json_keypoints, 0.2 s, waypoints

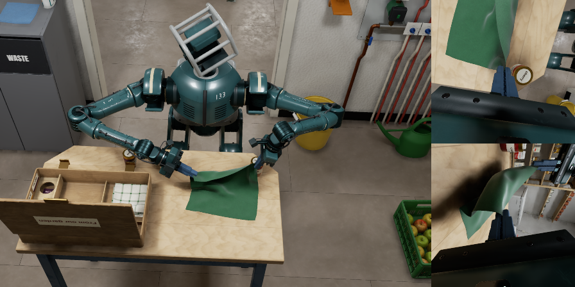R 412 -32 98, 25 90 -36, -19 41 89, 2. L 379 211 126, -2 -34 -94, -100 2 1, 2. Base. Camera 1552 27 1586, -66 1 -75, -2 100 3
{"right": {"points": [381.2, -139.5, 141.1, 413.7, -36.2, 88.3, 409.5, -27.2, 107.7]}, "left": {"points": [381.3, 251.9, 238.7, 368.2, 211.2, 126.1, 389.9, 210.8, 125.8]}, "base": [0.0, 0.0, 0.000]}

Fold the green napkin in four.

{"right": {"points": [383.3, -138.6, 141.9, 418.2, -37.8, 85.9, 416.8, -29.3, 103.9]}, "left": {"points": [397.4, 250.6, 236.0, 382.3, 210.3, 123.6, 402.3, 209.6, 122.9]}, "base": [0.0, -0.1, 0.000]}
